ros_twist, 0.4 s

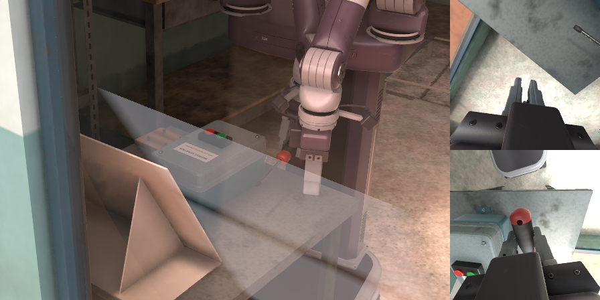R 381 81 105, -1 -16 -99, 5 99 -16, 32. L 580 199 147, 0 0 -100, -96 -29 0, 15. Base. Camera 1707 577 827, -79 -39 -46, -45 89 2

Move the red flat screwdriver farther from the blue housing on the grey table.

right_twist: {linear: {x: -0.001, y: 0.007, z: -0.133}, angular: {x: 0.02, y: -0.02, z: 0.33}}
right_gripper: {position: 0.000}
left_twist: {linear: {x: 0.000, y: 0.000, z: 0.000}, angular: {x: 0.00, y: 0.00, z: 0.00}}
left_gripper: {position: 0.015}
cmd_vel: {linear: {x: 0.000, y: 0.000}, angular: {z: 0.000}}
